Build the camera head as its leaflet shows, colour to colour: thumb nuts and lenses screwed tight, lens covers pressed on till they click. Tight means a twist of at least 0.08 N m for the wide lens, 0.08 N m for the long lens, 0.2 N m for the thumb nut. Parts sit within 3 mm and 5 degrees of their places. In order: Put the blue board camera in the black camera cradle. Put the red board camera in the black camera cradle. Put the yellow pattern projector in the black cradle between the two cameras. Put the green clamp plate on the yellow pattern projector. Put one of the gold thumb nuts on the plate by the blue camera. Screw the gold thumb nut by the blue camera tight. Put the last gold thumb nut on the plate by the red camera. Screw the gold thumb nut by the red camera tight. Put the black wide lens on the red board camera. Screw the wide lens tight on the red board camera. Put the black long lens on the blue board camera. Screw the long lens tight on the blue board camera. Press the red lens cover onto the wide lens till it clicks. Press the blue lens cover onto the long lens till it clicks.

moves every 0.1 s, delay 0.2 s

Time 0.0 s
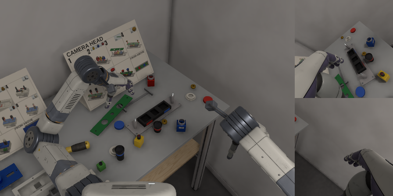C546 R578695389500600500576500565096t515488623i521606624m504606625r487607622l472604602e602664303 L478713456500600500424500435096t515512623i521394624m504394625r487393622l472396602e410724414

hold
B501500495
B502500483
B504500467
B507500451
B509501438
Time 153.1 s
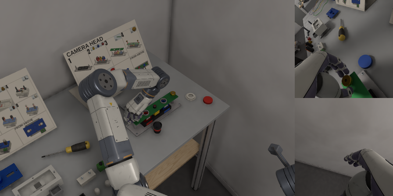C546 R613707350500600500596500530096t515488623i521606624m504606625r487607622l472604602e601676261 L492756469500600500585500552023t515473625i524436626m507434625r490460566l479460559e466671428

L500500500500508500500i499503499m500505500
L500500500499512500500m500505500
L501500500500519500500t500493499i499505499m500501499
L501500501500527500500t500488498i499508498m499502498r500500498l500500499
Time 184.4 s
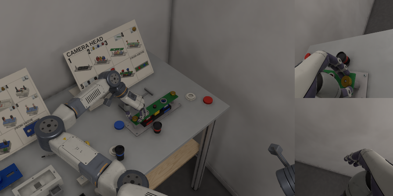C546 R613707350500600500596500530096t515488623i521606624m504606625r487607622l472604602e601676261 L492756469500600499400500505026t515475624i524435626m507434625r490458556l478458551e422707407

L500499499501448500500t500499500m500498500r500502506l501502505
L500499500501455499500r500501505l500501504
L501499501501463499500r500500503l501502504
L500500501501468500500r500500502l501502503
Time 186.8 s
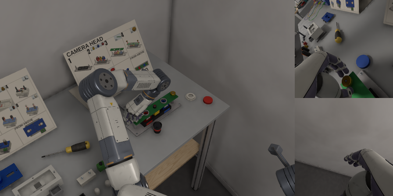C546 R613707350500600500596500530096t515488623i521606624m504606625r487607622l472604602e601676262 L492756469499600500585500552030t515476624i524431626m507431625r490460566l478461559e467670428

L500500499500500500500
hold
hold
L500501500500501500500t500496500i500504500m500504500e505496499
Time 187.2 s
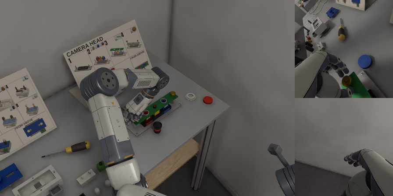C546 R613707350500600500596500530096t515488623i521606624m504606625r487607622l472604602e601676261 L492756469500600500584500554030t515476624i524431626m507431625r490460566l478461559e467670428

L499501501500503500500t500495500i500506500m500505500e508493498
L500500500500504500500t500495500i500506500m500505500e509492497
L500499500500505500500t499500500i500506500m500505500e507492497
L500500500500508500500t500501500i500501500m500505500
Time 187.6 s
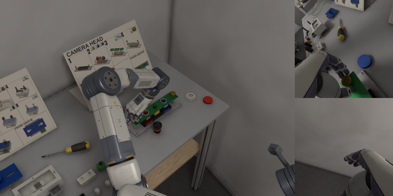C546 R613707350500600500596500530096t515488623i521606624m504606625r487607622l472604602e601676261 L492756469500600500586500551022t515472625i524436626m507435625r490460566l478461559e469668428

L500500500500512500500t500497499i500502499m500501499
L500500500500519500500t500491498i499504499m500502499r500500499
L500500501500527500500t501487497i499506498m499503498r500500497l501500497
L500500500500540500500e487491488
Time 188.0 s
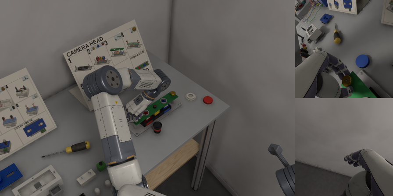C546 R613707350500600500596500530096t515488623i521606624m504606625r487607622l472604602e601676261 L492756469500600500593500536021t515472624i524436626m507437625r490460566l478461559e469666426

L500500500500552500500i499507498m500504498r500500497
L500499500500558500500r500500497l501499497
L500499500500559500500t501488497i499508498m500505498
L500500501501559500500t501486496i499509497m500506498r500500497l500499498
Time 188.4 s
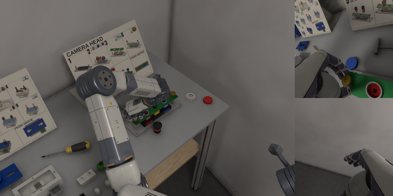C546 R613707350500600500596500530096t515488623i521606624m504606625r487607622l472604602e601676261 L492757469500600500596500472019t515471624i524437626m506438625r490460562l479461556e463661420

L501500501501559500500t501485496r500499497l500500498
L501499500500560500500t502485496l500500498
L501499500500558500500r500499498l500499498
L501500500500551500500r500499498e467505470
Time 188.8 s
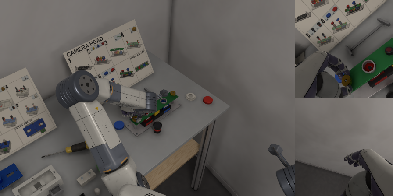C546 R613707350500600500596500530096t515488623i521606624m504606625r487607622l472604602e601676261 L491757469500600500545500411018t514471624i524437625m506438625r490459558l479460553e450657407

L501500499500542499500
L501500499500538499500e478509484
L501500499500534500500r500499499l500499499e475515488
L501500499500530500500e476520492
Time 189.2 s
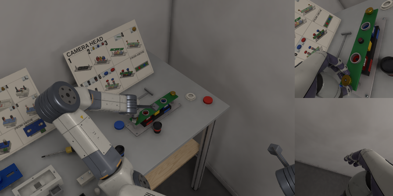C546 R613707350500600500596500530096t515488623i521606624m504606625r487607622l472604602e601676261 L491757469500600500483500402018t515470624i524437625m506437625r490458557l478459551e440659398

L501500500500527500500e474527494
L501499500500527500500e465543495
L501500499500529500500t503488497i498509498m500505498r499499500e460560497
L501500499499533500500t503487496
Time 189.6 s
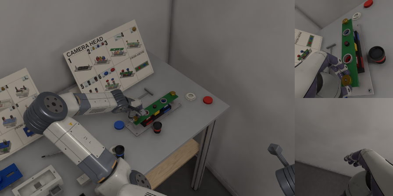C546 R613707350500600500596500530096t515488623i521606624m504606625r487607622l472604602e601676261 L491757469499600501446500416018t515470624i524437625m506438625r490458556l478458551e428671395

L501500499499536500500t503486496i498510497m500506498
L502500499499540500500t501489497i499509497m500504498
L501500498500548500500
L501500498500556500500t501487496m500505498
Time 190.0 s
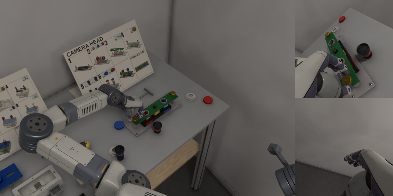C546 R613707350500600500596500530096t515488623i521606624m504606625r487607622l472604602e601676261 L491757469500600500413500451018t516471624i524436626m506438625r490457556l478458551e418695397

L500500499500560500500t501486496
L500500500500553500500t500486496i498508498m500506498
L500500499500532500500
L500500499500513501500t497486496
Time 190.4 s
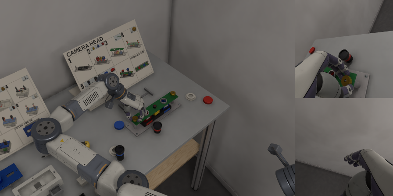C546 R613707350500600500596500530096t515488623i521606624m504606625r487607622l472604602e601676261 L492757469501600500403501524018t519471624i524438625m506438625r490457556l478458551e424710411

Lt495485496
hold
Lt495487496i499507498m500504498
L500500499500498501500t498494498i500503499m500502499
